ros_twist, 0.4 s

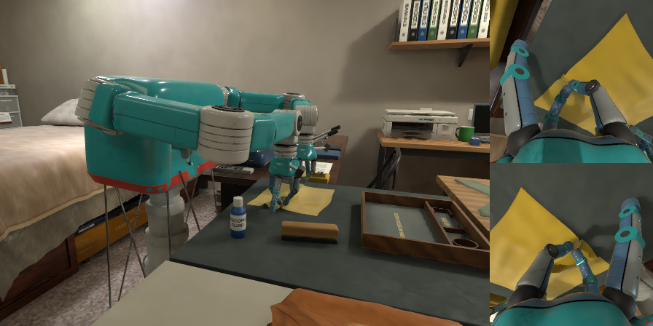R 410 -28 803, 0 -1 -100, -99 10 0, 0, tips 0 -5 124, 85 0 117, 0 9 124, -83 0 118. L 423 178 806, 0 0 -100, 100 -9 0, 0, tips 0 3 121, 77 0 121, 0 -8 120, -78 0 121. Base. Camera 589 -802 1095, -34 91 -23, 93 36 0

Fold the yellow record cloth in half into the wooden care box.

right_twist: {linear: {x: 0.001, y: 0.000, z: -0.018}, angular: {x: 0.00, y: 0.00, z: 0.00}}
right_gripper: {position: 0.000}
right_thumb: {thumb_x: 0.000, thumb_y: 0.000, thumb_z: 0.000}
right_index: {index_x: -0.012, index_y: 0.000, index_z: 0.007}
right_middle: {middle_x: 0.000, middle_y: 0.000, middle_z: 0.000}
right_ring: {ring_x: 0.014, ring_y: 0.000, ring_z: 0.008}
left_twist: {linear: {x: 0.001, y: -0.001, z: -0.020}, angular: {x: 0.00, y: 0.00, z: 0.00}}
left_gripper: {position: 0.000}
left_thumb: {thumb_x: 0.000, thumb_y: -0.016, thumb_z: 0.001}
left_index: {index_x: 0.025, index_y: 0.000, index_z: -0.017}
left_middle: {middle_x: 0.000, middle_y: 0.016, middle_z: 0.000}
left_ring: {ring_x: -0.023, ring_y: 0.000, ring_z: -0.017}
cmd_vel: {linear: {x: 0.000, y: 0.000}, angular: {z: 0.000}}
